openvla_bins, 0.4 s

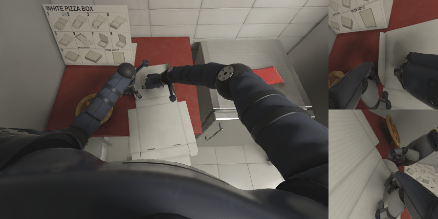R -62 -126 839, -4 0 100, -99 11 -4, 27, tips 15 17 107, 17 73 106, 6 44 74, -10 40 66, -22 39 59. L -149 -74 790, 29 65 70, 64 42 -65, 30, tips 15 -17 107, 16 -79 106, 6 -44 74, -10 -40 66, -22 -39 59. Base. Head 11 66. Camera 1573, 0 -41 -91

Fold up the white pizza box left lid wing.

128 127 128 128 128 128 97 129 128 128 127 130 128 128 128 128 128 128 128 128 128 128 134 132 133 154 144 198 63 128 128 128 128 129 128 128 128 128 128 128 128 128 128 128 128 128 128 128 128
